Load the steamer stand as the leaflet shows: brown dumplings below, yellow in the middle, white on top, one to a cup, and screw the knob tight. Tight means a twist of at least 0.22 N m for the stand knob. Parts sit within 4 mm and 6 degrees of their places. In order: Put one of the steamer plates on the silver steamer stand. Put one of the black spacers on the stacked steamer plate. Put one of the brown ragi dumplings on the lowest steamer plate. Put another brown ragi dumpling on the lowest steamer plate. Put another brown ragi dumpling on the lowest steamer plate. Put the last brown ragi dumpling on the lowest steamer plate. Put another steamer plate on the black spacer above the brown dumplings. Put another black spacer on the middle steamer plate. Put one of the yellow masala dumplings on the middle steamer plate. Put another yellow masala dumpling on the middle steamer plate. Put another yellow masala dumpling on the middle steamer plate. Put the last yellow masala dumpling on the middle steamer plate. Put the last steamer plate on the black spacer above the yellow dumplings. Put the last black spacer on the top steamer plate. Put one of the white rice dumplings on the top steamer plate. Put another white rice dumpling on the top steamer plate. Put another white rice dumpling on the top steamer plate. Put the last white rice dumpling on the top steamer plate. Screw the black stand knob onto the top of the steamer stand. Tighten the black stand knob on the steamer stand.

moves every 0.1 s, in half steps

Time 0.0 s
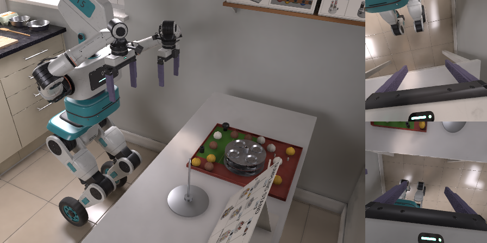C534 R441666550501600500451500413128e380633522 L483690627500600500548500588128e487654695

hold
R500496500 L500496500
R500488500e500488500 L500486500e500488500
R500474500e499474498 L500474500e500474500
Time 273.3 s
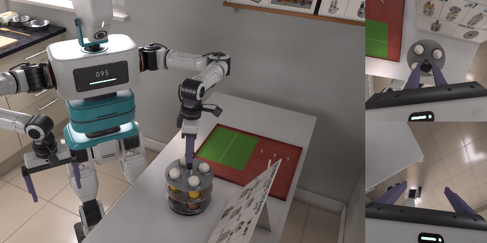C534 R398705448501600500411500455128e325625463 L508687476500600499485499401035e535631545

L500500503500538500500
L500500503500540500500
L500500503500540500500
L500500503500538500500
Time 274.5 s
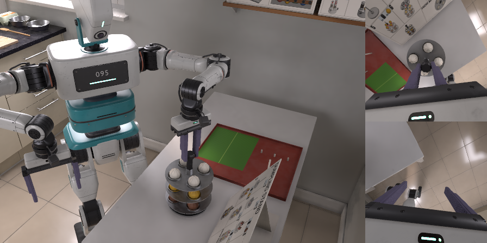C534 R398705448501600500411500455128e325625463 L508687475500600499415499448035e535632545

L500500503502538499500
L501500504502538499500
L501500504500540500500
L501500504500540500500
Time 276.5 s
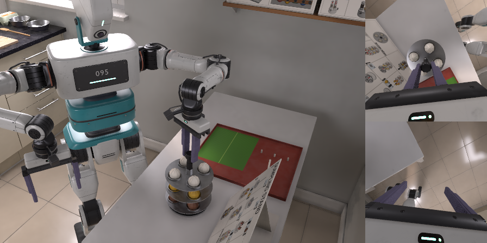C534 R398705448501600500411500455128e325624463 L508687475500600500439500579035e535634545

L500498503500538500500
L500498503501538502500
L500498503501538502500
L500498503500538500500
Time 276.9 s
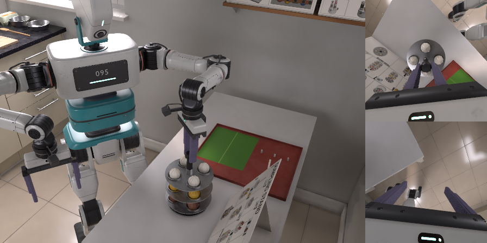C534 R398705448501600500411500455128e325624463 L508687475500600500464500593035e535634545

L500498503502538499500
L500498503502540499500
L501498502500540500500
L501498502500538500500
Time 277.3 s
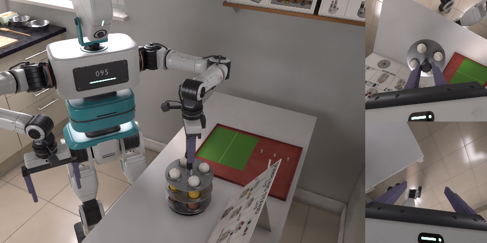C534 R398705448501600500411501455128e325624463 L508687476500600500493500600035e535634545

L501500502500538500500
L501500502500538500500
L501500502500538500500
L501498502500538500500
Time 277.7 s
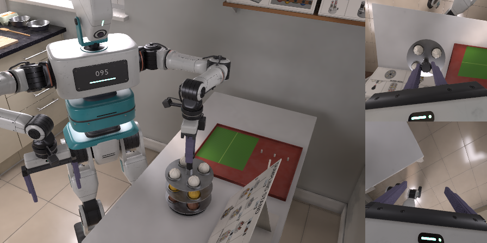C534 R398705448501600500411501455128e325624463 L508687476500600500521500598035e535634545

L501498502500538500500
L501498502500538500500
L501498502500540500500
L501498502500540500500
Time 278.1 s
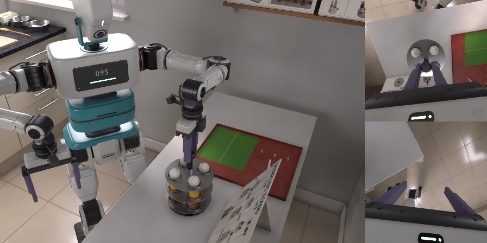C534 R398705448501600500411501455128e325624463 L508687476500600500549500587035e535635544

L501498502500538500500
L500498503500538500500
L500498503500538500500
L500498503500538500500
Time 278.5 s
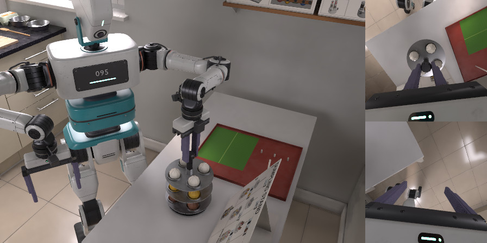C534 R398705448501600500411501455128e325624463 L508687476500600500572500570035e535635544

L500498503500538500500e500492500
L500498503500540500500
L500498503500540500500
L500498503502538499500
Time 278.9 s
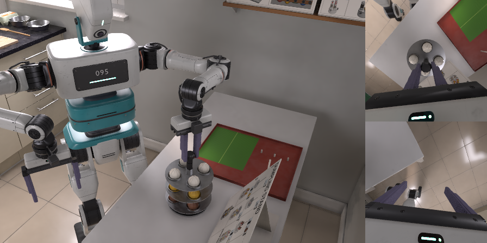C534 R398705448501600500411500455128e325624462 L508687476500600500589500546035e535634545

L498500501502538499500
L498500501500538500500
L498500501500538500500
L500500503500538500500
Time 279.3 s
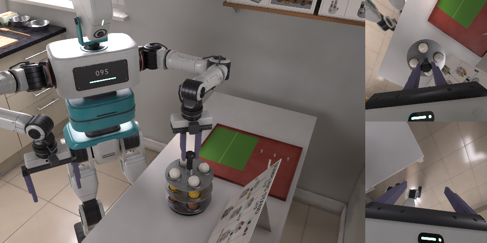C534 R398705448501600500411500455128e325624462 L508687476500600500598500519035e535635544

L500498503500540500500
L500498503502534499500
L500500503502526499500
L500500503500516500500
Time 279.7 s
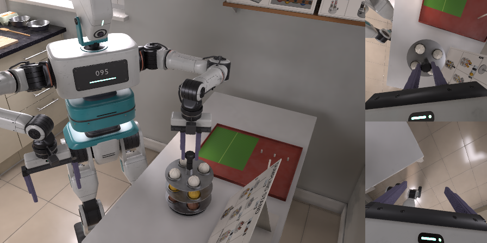C534 R398705448501600500411500455128e325624462 L508687476500600500600500494035e535635544

L500500503500508500500
hold
hold
L500500503502498499514
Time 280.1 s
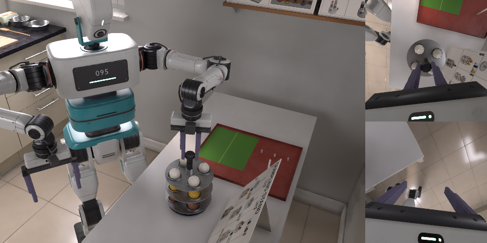C534 R398705448501600500411501455128e325624462 L508687476500600500600500490035e535635544

L500500503502498499512
hold
L500500503500500500500
L500500500500498500500
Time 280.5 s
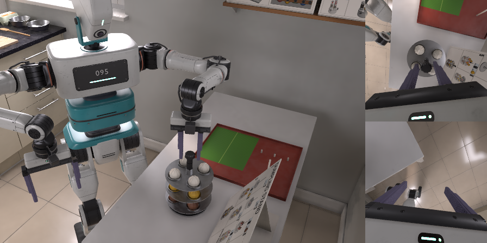C534 R398705449501600500411500455128e325624462 L508688476501600500600499491047e535635544

L500500500500484500500
L500500500500464500500
L500498500500436500500
L500498500500412500500
